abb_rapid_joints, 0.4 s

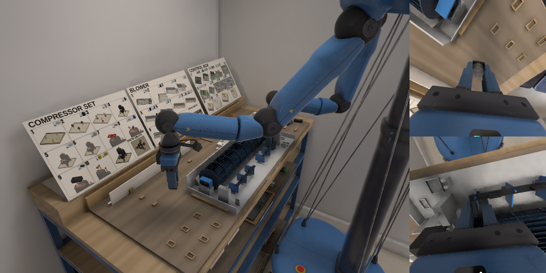R joints -40 2 102 0 -104 40, 360 17 57, 0 0 -100, 1 100 0, 24. L joints 42 34 68 0 -102 -13, 489 589 130, 0 0 -100, -49 87 0, 25. Torso joints 760. Base. Camera -3 1102 666, 51 -73 -46, -83 -56 -2
T_ROB_R: MoveAbsJ [-39.6,1.6,101.9,0.1,-103.7,40.4], vmax, fine, tool0;
T_ROB_R: g_MoveTo 23.9;
T_ROB_L: MoveAbsJ [42.4,34.3,67.5,0.1,-101.7,-12.8], vmax, fine, tool0;
T_ROB_L: g_MoveTo 24.6;
Set_torso [760.0];
Set_base [0.0,0.0,0.0];

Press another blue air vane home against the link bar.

T_ROB_R: MoveAbsJ [-39.6,2.1,104.9,0.1,-107.2,40.4], vmax, fine, tool0;
T_ROB_L: g_MoveTo 0.0;
